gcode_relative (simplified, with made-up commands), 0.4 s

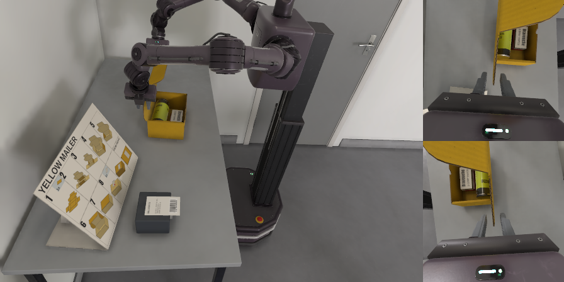R 572 -192 219, 1 42 -91, 100 0 1, 30. L 574 193 220, 1 -42 -91, -100 0 -2, 30. Base. Camera 382 1131 855, -8 -76 -64, -99 2 11

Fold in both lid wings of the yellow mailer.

T1 G91 G1 X-0.4 Y3.4 Z-6.1 A0.0 B0.0 C-0.2 S30.1
T2 G91 G1 X-0.9 Y-3.0 Z-6.2 A0.0 B-0.2 C0.0 S29.7
